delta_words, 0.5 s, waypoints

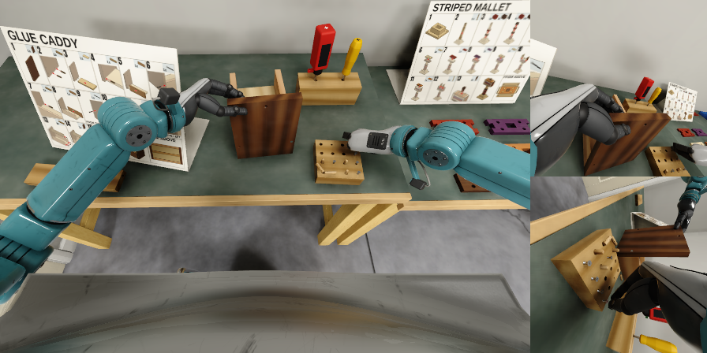R 242 503 374, 10 76 64, -99 0 16, 0, tips 15 39 125, 16 53 126, 6 44 74. L -52 371 369, 89 45 6, 9 -4 -100, 11, tips 16 -34 124, 22 -60 125, 4 -61 124. Base. Head 0 62. Camera 1364, 0 88 47, 100 0 0

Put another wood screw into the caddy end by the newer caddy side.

R right 2 away 2 tipnear 11 tipleft 2 open 7t501491500i499510500m500500500 L down 4 away 1 tipaway 0 close 11t504459476i497530485m500515493 B500500500 E504496
